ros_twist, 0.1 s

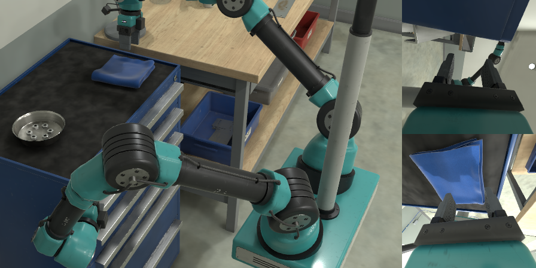R 767 -202 216, -3 19 -98, 15 -97 -19, 59. L 504 370 85, 37 -93 1, 0 1 100, 56. Camera -277 1285 1201, 36 -71 -60, -88 -47 2

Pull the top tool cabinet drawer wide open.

right_twist: {linear: {x: 0.000, y: -0.001, z: 0.000}, angular: {x: 0.00, y: 0.00, z: 0.00}}
right_gripper: {position: 0.059}
left_twist: {linear: {x: 0.018, y: -0.045, z: -0.005}, angular: {x: 0.00, y: 0.00, z: 0.00}}
left_gripper: {position: 0.056}
